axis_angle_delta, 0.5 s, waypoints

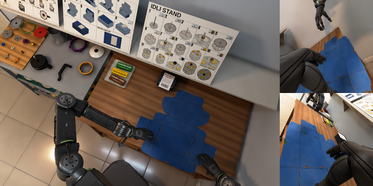R 500 -244 954, 4 15 -99, 29 94 16, 81, tips 13 -10 103, 18 89 104, 3 89 105, -11 90 102, -24 88 86. L 389 92 958, 8 -13 -99, -57 81 -15, 81, tips 13 10 103, 18 -89 104, 3 -90 105, -11 -90 102, -24 -88 86. Base. Camera 250 -7 2122, 27 24 -93, 67 -74 0

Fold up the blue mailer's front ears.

right position: -0.1 0.2 -10.2; rotation: 0.08 -0.08 0.99 8.4
left position: -0.8 -1.0 -10.8; rotation: -0.11 -0.09 -0.99 6.6
base: 0.0 0.0 0.0
